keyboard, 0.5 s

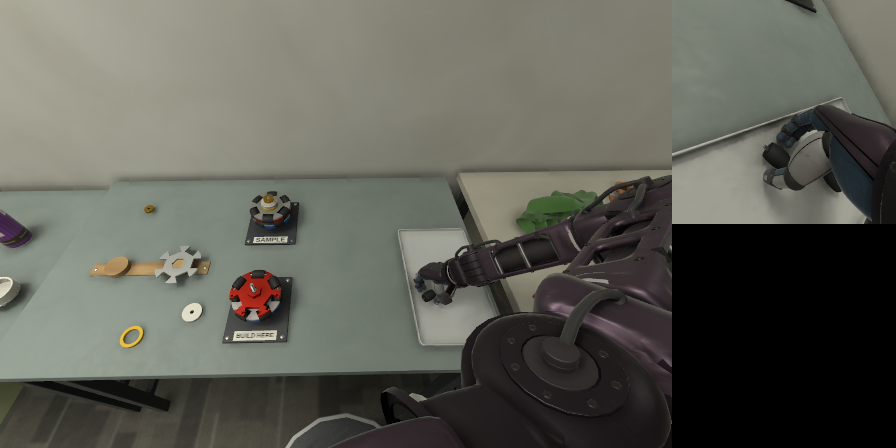R 233 667 327, 12 97 -19, -52 23 82, 37, tips 13 14 105, 20 63 105, 5 64 105, -9 34 55, -18 33 50. Base. Head -31 50. Camera 690, 0 77 64, 100 0 0

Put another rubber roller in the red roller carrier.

> d1 f2 s1
